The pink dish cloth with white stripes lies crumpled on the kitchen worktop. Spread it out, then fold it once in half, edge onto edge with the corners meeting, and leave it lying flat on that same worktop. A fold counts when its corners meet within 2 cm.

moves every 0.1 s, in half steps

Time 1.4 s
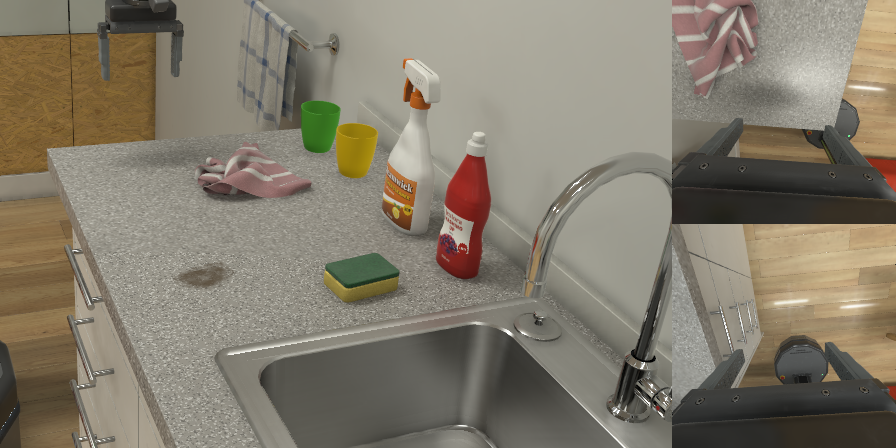C527 R372650566500600500408500460110e309601606 L428643654500600500408500460110e425599726

R495498503 L496498502500500500491
L501500497500496500500
L505502493500492500482
L517506484500484500500
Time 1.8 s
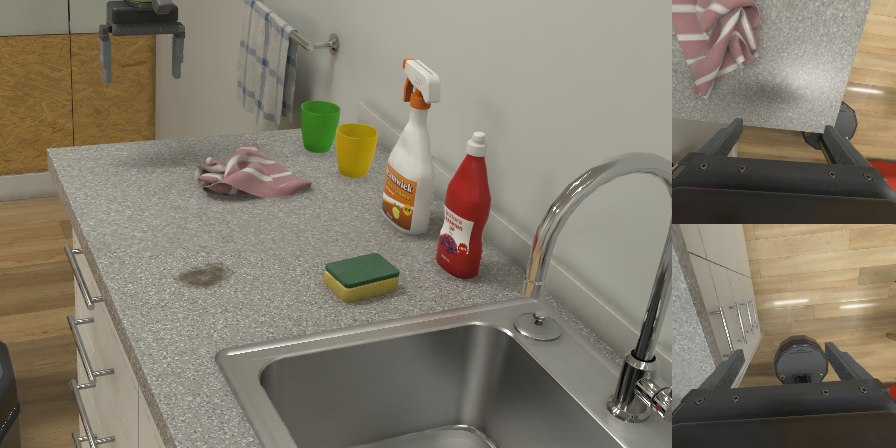C527 R372650566500600500408500460110e309600606 L430644653500600500410500456104e425601725

L528510476499476498474
L533514469499470498500
L534514466500468500491
L534514466500468500500
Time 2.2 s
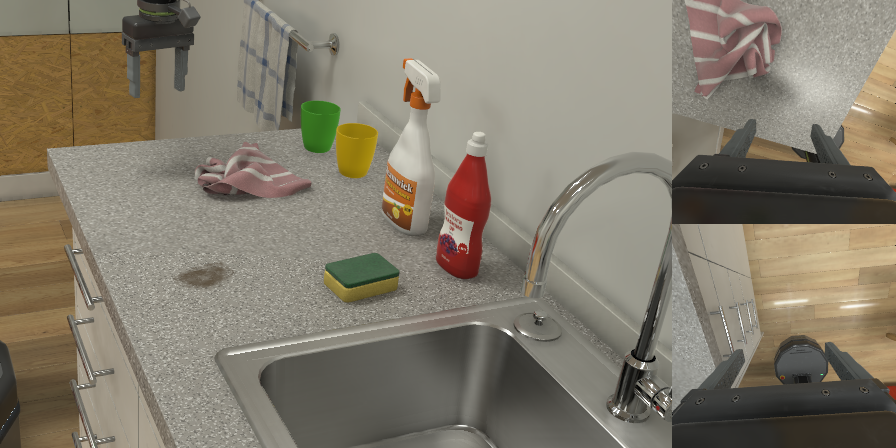C527 R372650566500600500408500460110e309600606 L438647645499600500422499437075e423610716

L536514465499468498491
L536516465501466497500
L536516465501466497492
L536514465499468498500
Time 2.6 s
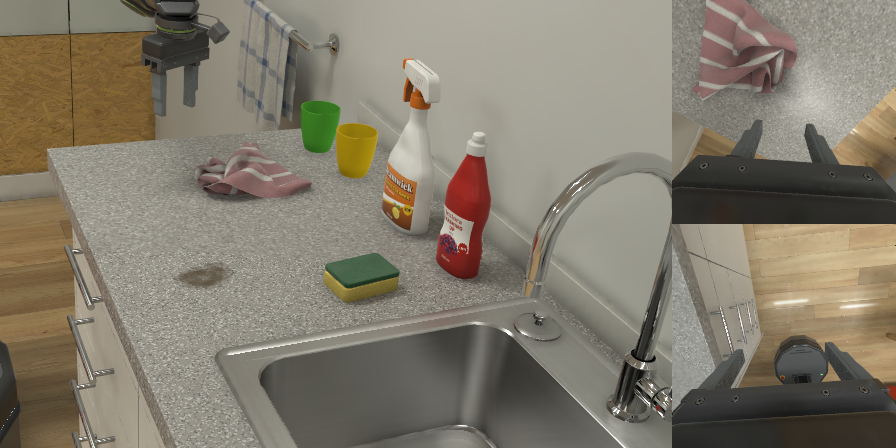C527 R372650566500600500408500460110e309600606 L446651637500600500441500419058e422616704

L537514467499468498491
L537514467499466498500
L537514464499466498496
L536514465499468498500
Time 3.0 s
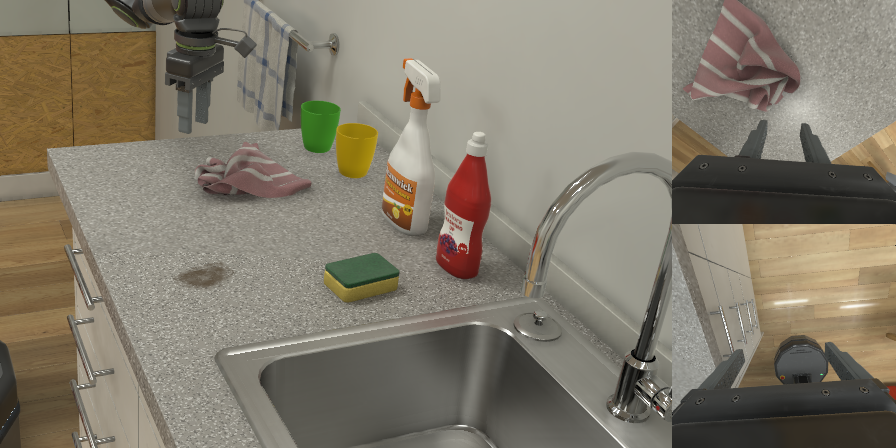C527 R372650566500600500408500460110e309600606 L455655629500600500463500407044e420618693

L534514466499470498500
L527510474499474498500
L517504484499482498500
L508500494499492498500
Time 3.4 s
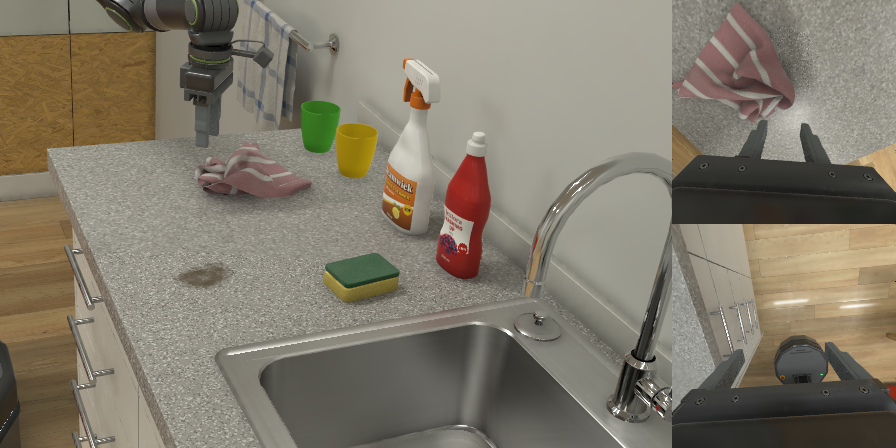C527 R372650566500600500408500460110e309601606 L461658624500600500479500402044e420617684

hold
L498498501
hold
hold
L496498502500498500500
